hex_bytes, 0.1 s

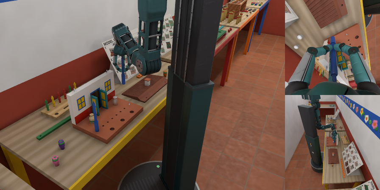R -107 562 1185, 0 100 -1, 0 -1 -100, 7, tips 0 -9 152, 11 6 152, -12 7 152. Base. Camera 774, 0 53 85, 100 0 0

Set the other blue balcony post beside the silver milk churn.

84C8A88427F97FE780FFF800800800800800800800800800800800800
